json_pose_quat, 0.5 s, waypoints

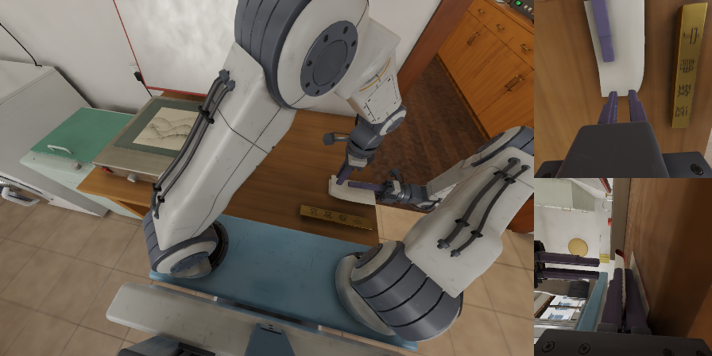R 595 -205 797, -3 100 -1, 0 -1 -100, 2. L 576 -148 851, 0 0 -100, -100 0 0, 15. Camera 227 15 1335, 52 12 -84, 22 -98 0
{"right": {"position": [0.595, -0.205, 0.797], "rotation": [0.703, -0.711, -0.010, 0.009], "gripper": 0.002}, "left": {"position": [0.576, -0.148, 0.851], "rotation": [0.001, 0.707, -0.707, -0.001], "gripper": 0.015}}

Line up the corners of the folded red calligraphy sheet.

{"right": {"position": [0.595, -0.205, 0.790], "rotation": [0.702, -0.712, -0.010, 0.009], "gripper": 0.000}, "left": {"position": [0.578, -0.154, 0.831], "rotation": [0.099, 0.701, -0.700, -0.099], "gripper": 0.032}}
